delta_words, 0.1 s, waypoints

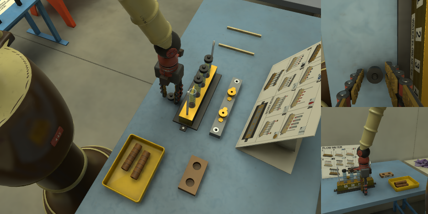R -14 823 549, 1 100 0, 90 -1 -44, 44. Camera 1668, -6 86 52, 100 7 0

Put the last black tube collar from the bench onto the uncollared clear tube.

R right 1 tipaway 0 close 21
